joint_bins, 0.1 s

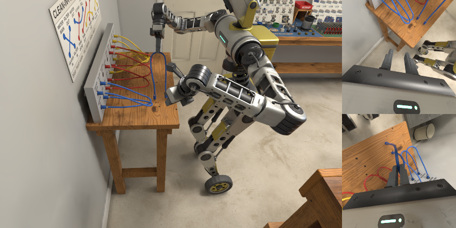R joints 52 49 -31 118 94 -93 -107, 400 -144 1038, 10 55 -83, 23 80 56, 7. L joints 50 86 -32 112 115 -80 -37, 393 310 1069, 24 -51 -83, -90 -43 0, 31. Torso joints 409. Base. Camera 512 921 1590, -14 -71 -69, -99 15 4

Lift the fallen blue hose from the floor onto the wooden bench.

123 135 131 129 129 128 122 0 128 128 128 128 128 128 128 71 128 128 128 128
